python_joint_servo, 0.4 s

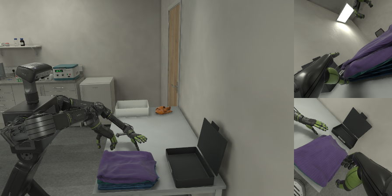R joints 119 40 -112 122 79 -65 73, 430 -98 274, -14 -1 -99, 97 22 -14, 48, tips 15 15 125, 21 78 126, 4 78 125, -12 79 122, -27 81 109. L joints 67 37 -117 44 38 61 45, 600 201 72, 36 -65 -67, -33 58 -75, 96, tips 13 -26 127, 25 -135 106, 4 -142 112, -16 -136 106, -35 -119 90. Torso joints 468. Base. Camera 651 -1081 852, 1 95 -30, 100 -2 -2
right.servo_j([2.079, 0.693, -1.953, 2.131, 1.385, -1.128, 1.281])
right.gripper.move(0.048)
right.move_thumb(0.015, 0.015, 0.125)
right.move_index(0.021, 0.078, 0.126)
right.move_middle(0.004, 0.078, 0.125)
right.move_ring(-0.012, 0.079, 0.122)
right.move_little(-0.027, 0.081, 0.109)
left.servo_j([1.170, 0.648, -2.035, 0.776, 0.671, 1.068, 0.786])
left.gripper.move(0.096)
left.move_thumb(0.013, -0.026, 0.127)
left.move_index(0.025, -0.135, 0.106)
left.move_middle(0.004, -0.142, 0.112)
left.move_ring(-0.016, -0.136, 0.106)
left.move_little(-0.035, -0.119, 0.090)
torso.move(0.468)
base.move(0.000, 0.000, 0.000)

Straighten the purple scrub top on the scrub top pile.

right.move_thumb(0.014, 0.015, 0.125)
right.move_middle(0.004, 0.079, 0.125)
right.move_little(-0.028, 0.080, 0.109)
left.servo_j([1.180, 0.644, -2.029, 0.801, 0.671, 1.038, 0.779])
left.move_index(0.025, -0.137, 0.104)
left.move_middle(0.004, -0.142, 0.111)
left.move_little(-0.035, -0.119, 0.091)
